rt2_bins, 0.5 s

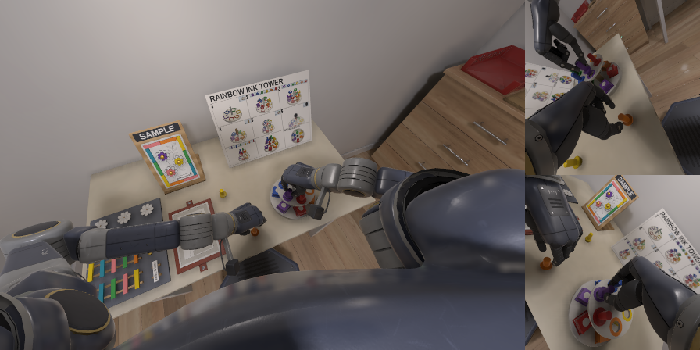R 305 -168 141, 4 3 -100, 80 60 5, 4, tips 15 32 124, 16 58 126, 7 45 63, -10 43 56, -22 41 51. L 237 -28 72, 1 -5 -100, -28 96 -6, 18, tips 15 -24 125, 15 -70 125, 6 -43 74, -10 -40 66, -21 -39 60. Base. Head -15 60. Camera 96 -19 660, 48 -13 -87, -26 -96 0

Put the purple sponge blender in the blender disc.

0 129 128 123 125 127 128 255 128 128 128 128 128 128 128 128 128 128 128 128 128 128 128 128 128 128 128 128 128 207 128 128 128 128 128 128 128 128 128 128 128 128 128 128 128 128 128 128 128 128
